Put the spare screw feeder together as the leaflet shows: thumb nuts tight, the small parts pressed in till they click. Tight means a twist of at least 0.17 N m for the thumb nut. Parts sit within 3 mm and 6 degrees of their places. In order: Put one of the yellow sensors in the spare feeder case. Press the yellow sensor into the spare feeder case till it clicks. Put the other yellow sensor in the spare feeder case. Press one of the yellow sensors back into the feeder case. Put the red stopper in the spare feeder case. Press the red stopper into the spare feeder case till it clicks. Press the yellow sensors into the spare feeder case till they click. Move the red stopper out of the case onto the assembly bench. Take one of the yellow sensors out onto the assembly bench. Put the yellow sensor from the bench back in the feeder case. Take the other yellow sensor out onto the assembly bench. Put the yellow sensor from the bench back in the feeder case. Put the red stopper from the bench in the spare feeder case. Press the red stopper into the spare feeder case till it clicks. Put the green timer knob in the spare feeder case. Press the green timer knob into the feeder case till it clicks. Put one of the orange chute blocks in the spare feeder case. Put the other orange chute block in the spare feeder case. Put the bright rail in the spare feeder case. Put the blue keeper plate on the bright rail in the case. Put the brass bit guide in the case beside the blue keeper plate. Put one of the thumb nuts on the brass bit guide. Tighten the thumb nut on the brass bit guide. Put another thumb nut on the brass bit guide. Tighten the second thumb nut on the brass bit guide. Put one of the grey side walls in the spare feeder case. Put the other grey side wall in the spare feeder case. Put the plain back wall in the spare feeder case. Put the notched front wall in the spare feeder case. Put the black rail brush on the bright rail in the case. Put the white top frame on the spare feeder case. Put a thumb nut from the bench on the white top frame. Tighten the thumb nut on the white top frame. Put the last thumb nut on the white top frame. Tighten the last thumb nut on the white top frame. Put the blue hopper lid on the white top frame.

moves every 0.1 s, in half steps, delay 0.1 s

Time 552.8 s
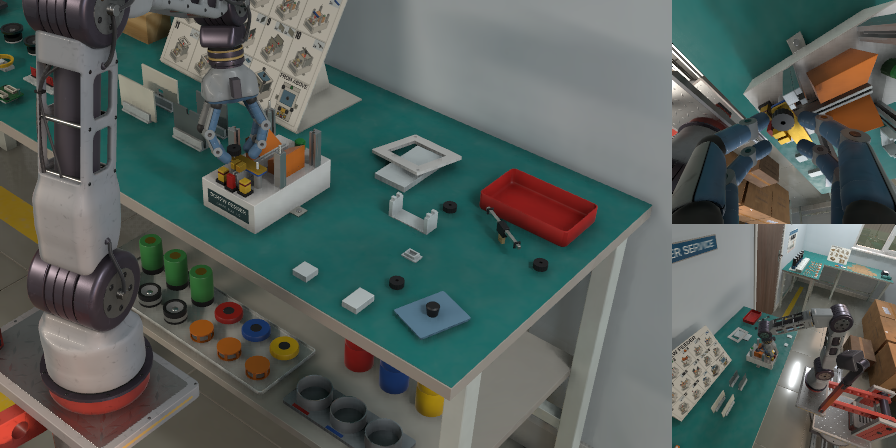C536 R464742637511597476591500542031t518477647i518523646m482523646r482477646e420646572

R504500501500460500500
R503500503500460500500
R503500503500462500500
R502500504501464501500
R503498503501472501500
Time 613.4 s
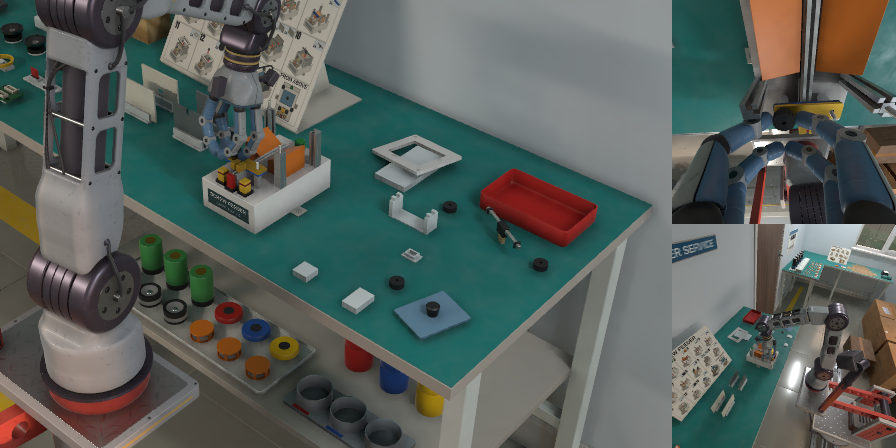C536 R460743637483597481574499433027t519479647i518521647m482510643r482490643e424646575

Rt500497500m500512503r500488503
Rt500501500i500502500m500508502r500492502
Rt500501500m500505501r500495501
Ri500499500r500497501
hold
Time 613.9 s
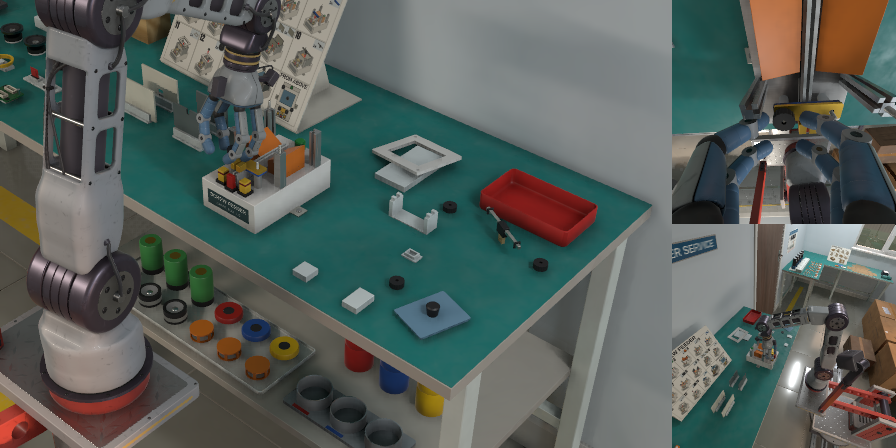C536 R460743637483597481574499433033t519476647i518525647m482523646r482477646e424646575

hold
R500500500500494500500
R500500500500488500500
R501500499500478500500
R503500497500470500500i500499500
R503500497500462500500
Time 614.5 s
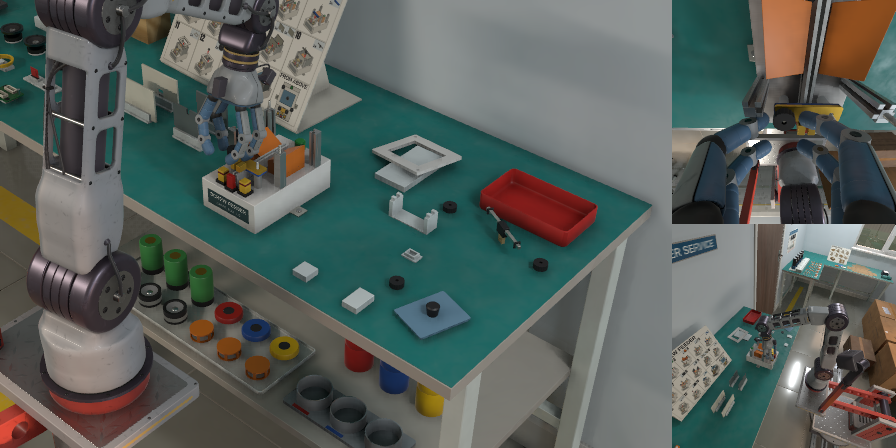C536 R460743637486597478583499444032t519476647i518524647m482523646r482477647e424646575

R504500498500460500500
R504500498500460500500
R506500500500460500500
R506500500500460500500
R506500500500460500500
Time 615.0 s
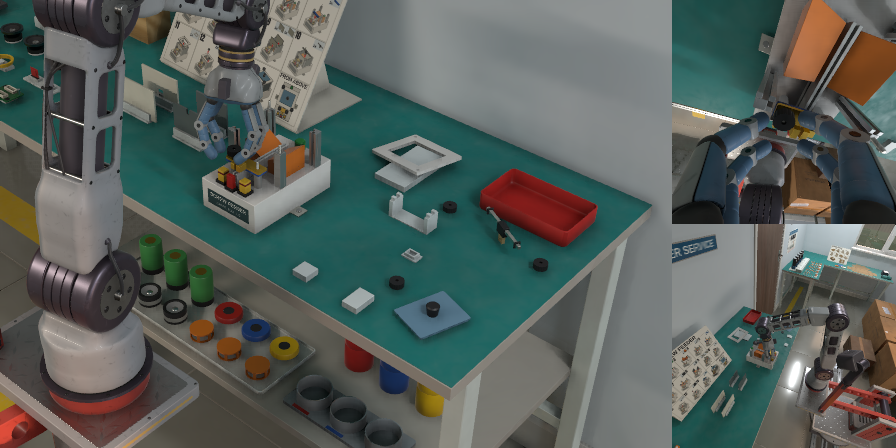C536 R461743636494597475597500475031t519476647i518524647m482523646r482477647e423646575

R504500498500460500500
R504500498500460500500
R503500500500460500500
R503500500500460500500
R503500500500460500500
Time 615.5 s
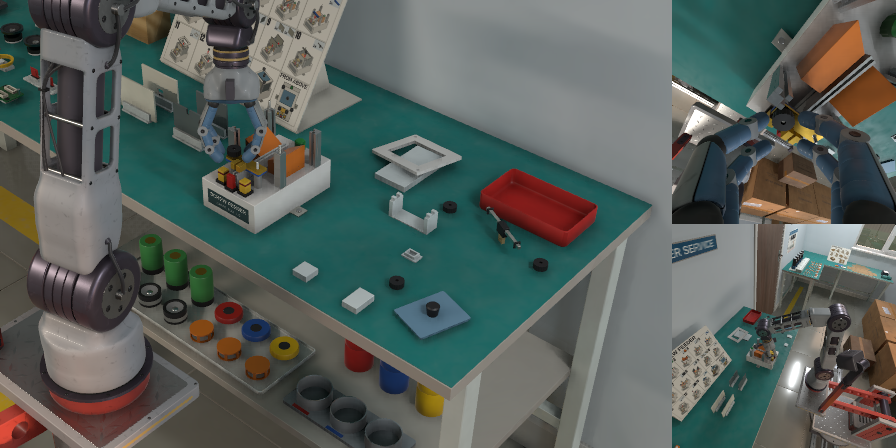C536 R463743636503597474600500510031t519476647i518524647m482523646r482477647e422646574

R506500500500460500500
R504500501500460500500
R504498501500460500500
R504498501500460500500
R504500501500460500500
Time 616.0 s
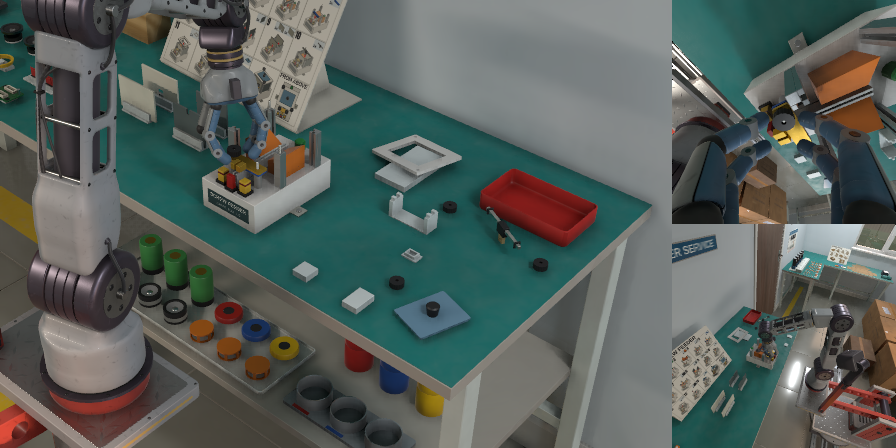C536 R464742636511597477590500543031t519476647i518524647m482523646r482477647e420646572

R504500501500460500500
R503500503500460500500
R504498504500462500500
R503500505500464500500
R501500501500472500500
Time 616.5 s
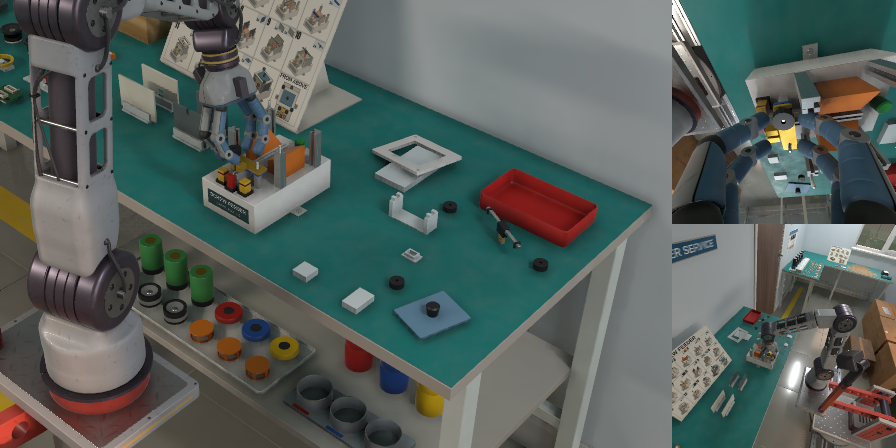C536 R465742637518597482571500571031t519476647i518524647m482523646r482477647e418645569

R500500500500482500500
R500500500500492500500
hold
hold
Rt500504500i500496500m500497500r500503500
Rt500506500i500493500m500494500r500507500
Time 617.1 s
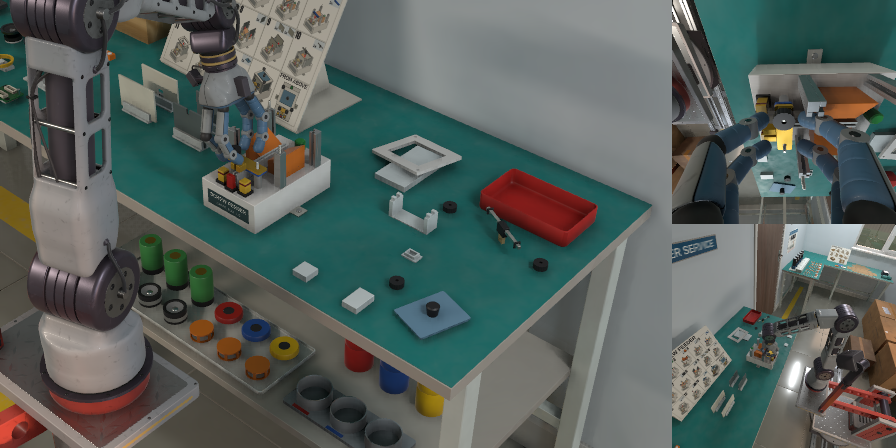C536 R465742637520597483565500576031t519477647i518524647m482523646r482477647e418645568

Ri500495500m500491500r500505500
Rt500506500i500495500m500496500r500505500
Rt500501500i500499500m500495500r500505500
Rt500506498i500492497m500495498r500507498
Rt500514494i500479491m500483492r500518492
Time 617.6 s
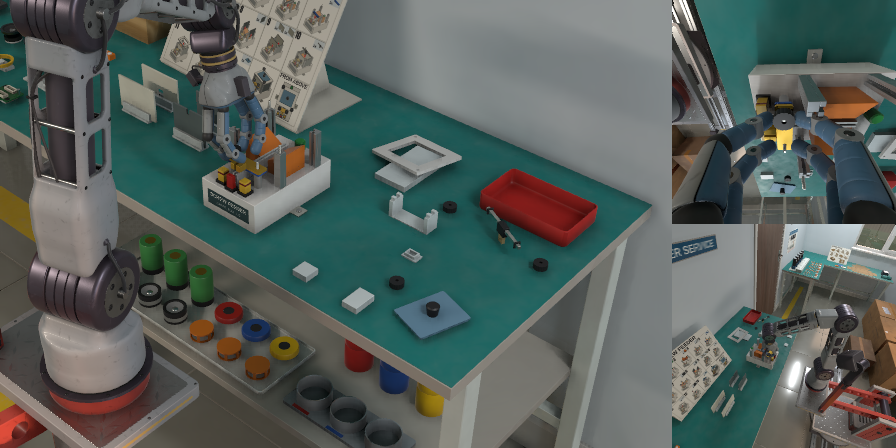C536 R465742637520597483565500576022t519482647i518519647m482515646r482485647e418645568

Rt500522489i500469484m500474485r500526485
R500500500500502500500t500523489i500468484m500477487r500523487
R500498500501508499500t500524489i500467483m500480489r500520489
R499498499501516499500t500523489m500481490
R499500499500526500500
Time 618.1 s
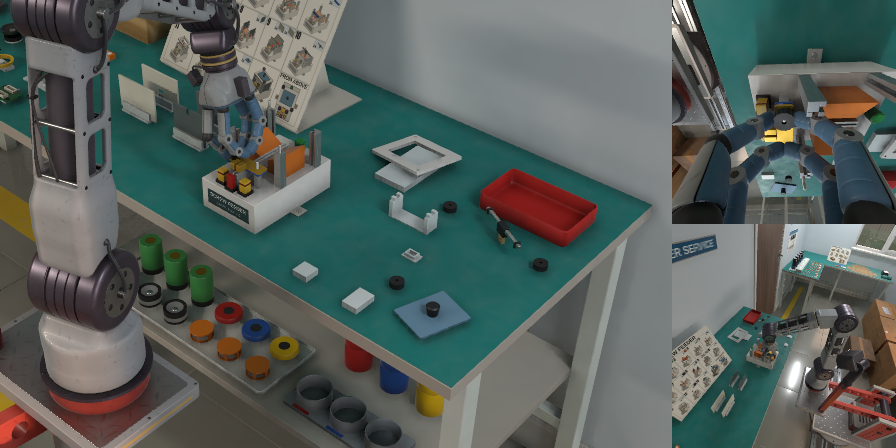C536 R465742637520597483567499574018t519484646i518517646m482505642r482495642e418645568

R499500499500534500500
R497500497500540500500
R497500497500542500500
R499500499500542500500
R499500499500540500500
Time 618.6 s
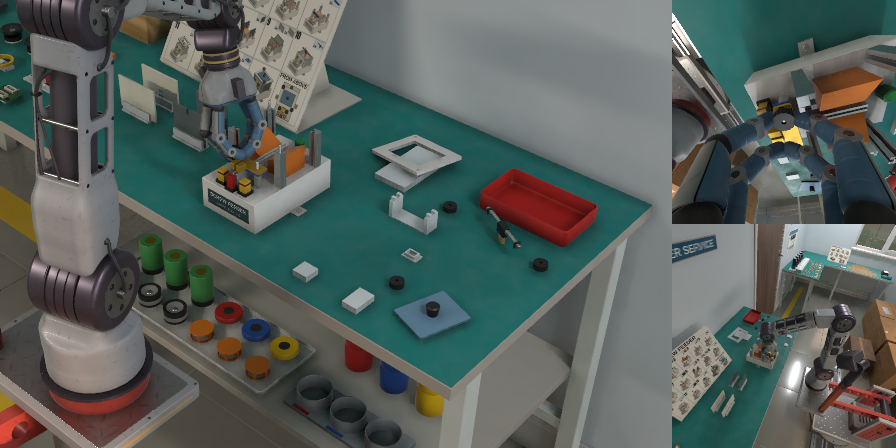C536 R464743637513597478587500550018t519483646i518517646m482505642r482495642e420646572

R497500497500540500500
R497500497500540500500
R496500499500540500500
R497500500500540500500
R497500500500540500500
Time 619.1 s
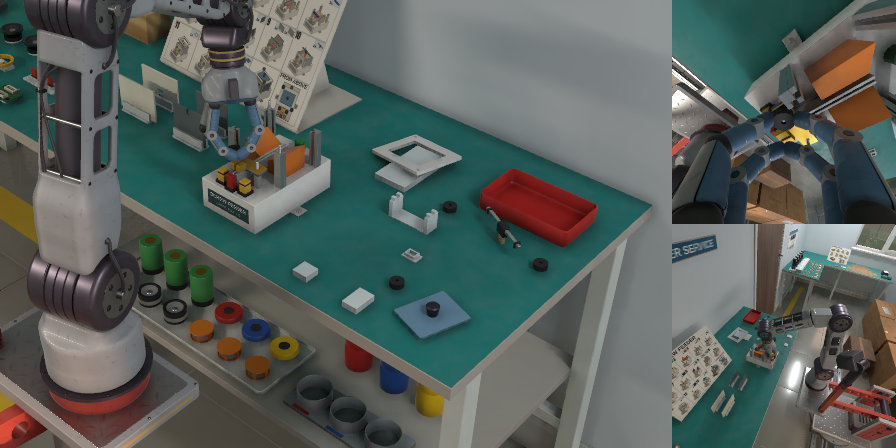C536 R463743636505597474598500518018t519484646i518517646m482505642r482495642e422646574

R496500499500542500500
R496500499501542499500
R496500499500540500500
R497500500500540500500
R497500500500540500500
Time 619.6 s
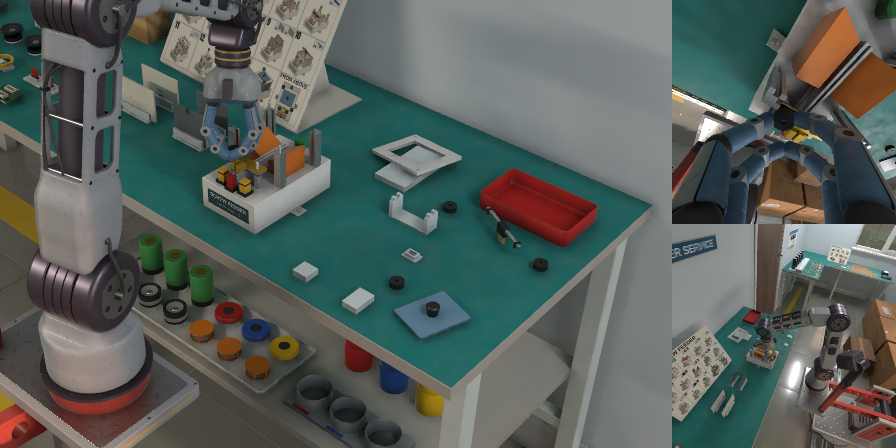C536 R462743636496597474599500483018t519484646i518517646m482505642r482495642e423646575

R496500502500540500500
R496500502500540500500
R496500502500542500500
R496500502500540500500
R496500502500538500500
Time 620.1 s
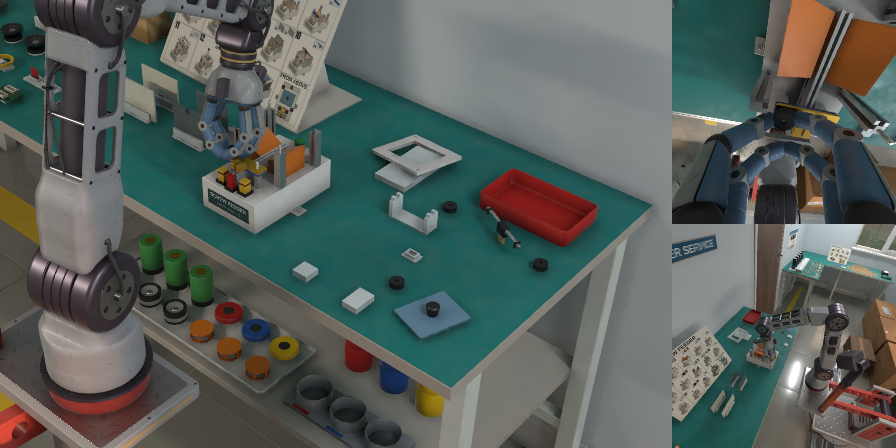C536 R460743637487597477587500450018t519483646i518517646m482505642r482495642e424646575

R497500503500532500500
R499500501500524500500
R499500501500514500500
hold
hold
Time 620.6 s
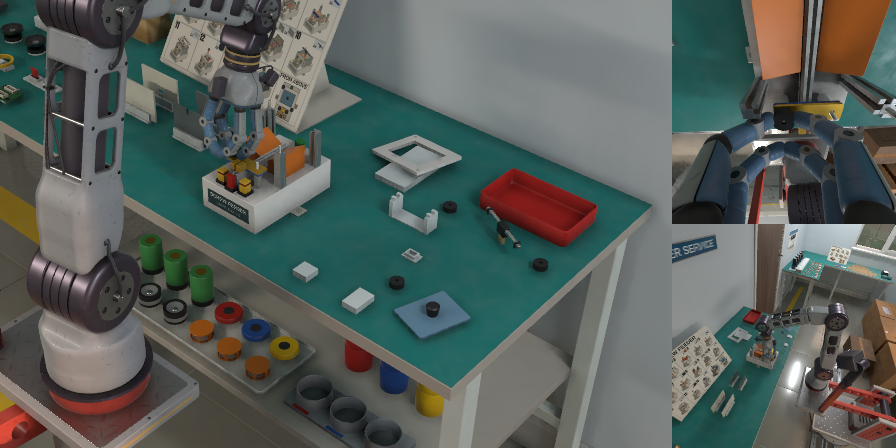C536 R460743637483597481574500433018t518484646i518517646m482505642r482495642e424646575

Rt500518492i500475489m500485492r500515492
Rt500506498i500491497m500495498r500505498
Rt500499500i500500501m500500501r500499500
Ri500501500m500501500
Rt500499500
Ri500500499m500501499r500500499
Rt500497500i500502500m500502500r500498500
Rt500494500i500506500m500510502r500491502
Ri500506500m500512503r500488503
Rt500498500i500503500m500512503r500488503
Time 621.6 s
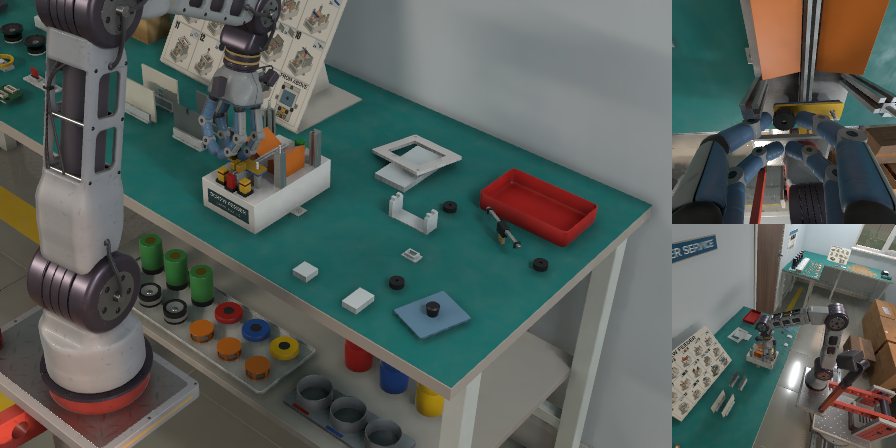C536 R460743637483597481574500433030t518477647i518523647m482512643r482488644e424646575

Rm500508502r500492502
Rr500495501
Rm500503501r500497501
hold
hold
R501500499500496500500
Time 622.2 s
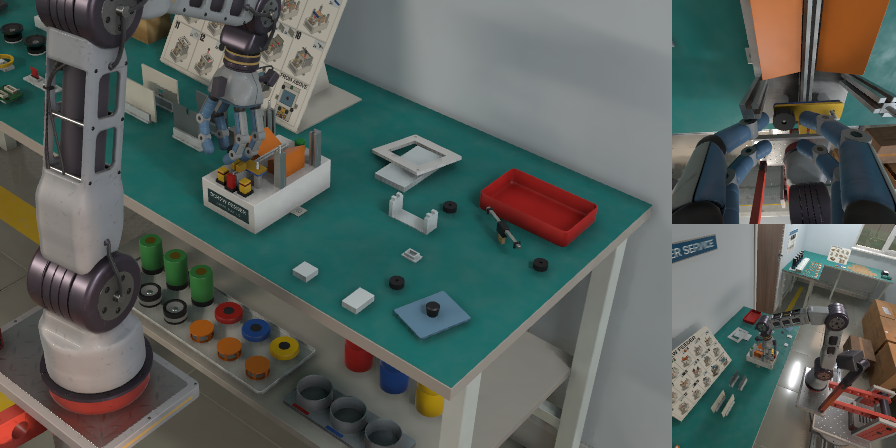C536 R460743637483597481574500433033t518476647i518525647m482523647r482477647e424646575

R501500499500488500500
R503500497500478500500
R501500499500468500500i500499500
R504500498500462500500
R504500498500460500500
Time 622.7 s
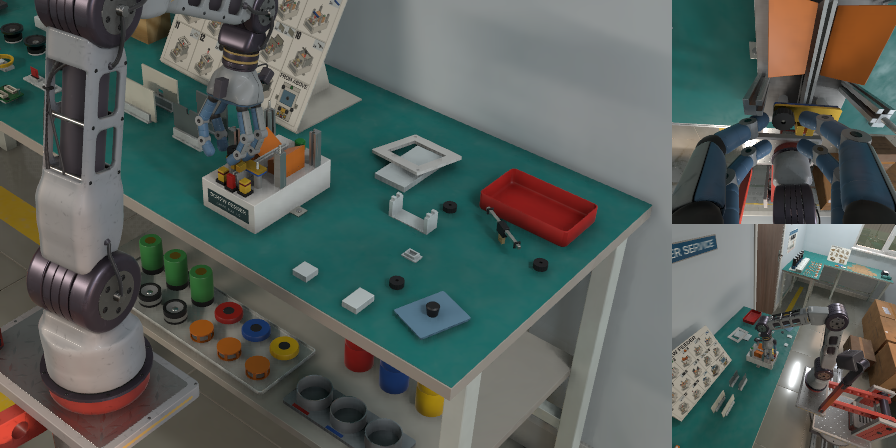C536 R460743637487597478586500449032t518476647i518524647m482523647r482477647e424646575

R504500498500460500500
R504500498500460500500
R503500500500460500500
R503500500500460500500
R503500500500460500500
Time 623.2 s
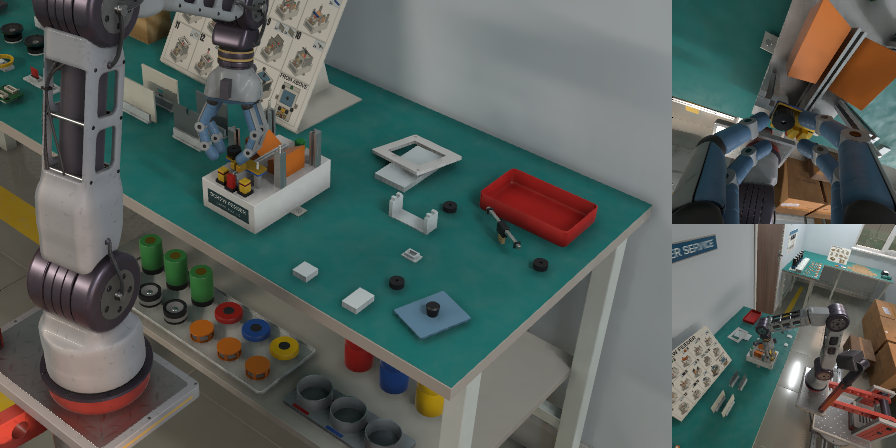C536 R461743636495597474598500482032t518476647i518524647m482523647r482477647e423646575

R506500500500460500500
R506500500500460500500
R503500500500460500500
R503500500500460500500
R504500501501460499500
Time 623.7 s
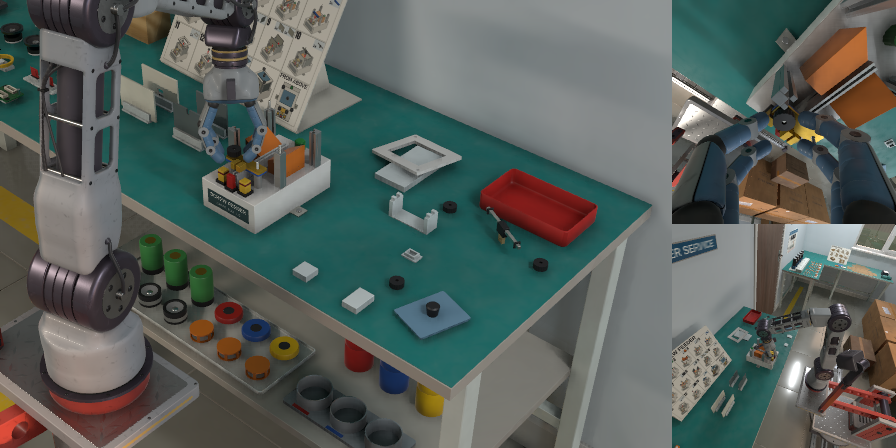C536 R463743636504597474599500517032t518476647i518524647m482523647r482477647e421646574

R504500501500460500500
R504500501500460500500
R504500501500460500500
R504500501500460500500
R503500503500460500500
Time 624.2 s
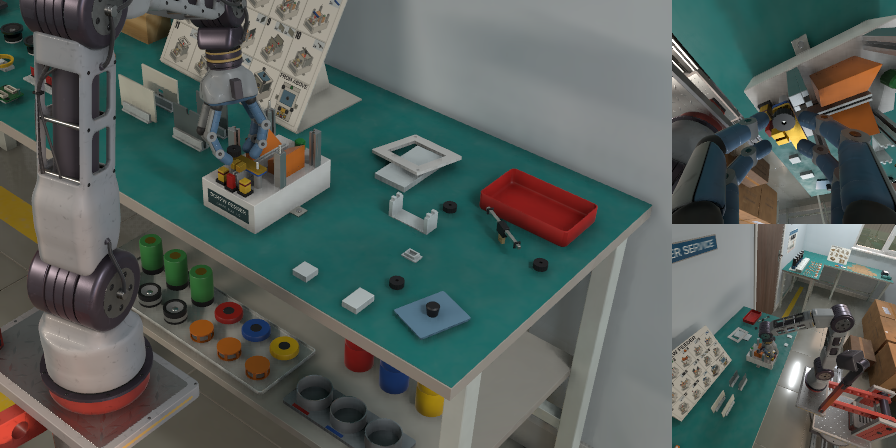C536 R464743637513597478587500550032t518476647i518524647m482523647r482477647e420645571

R504500504500460500500
R504498504500462500500
R503500503500464500500
R501500501500472500500
R501500501501482499500
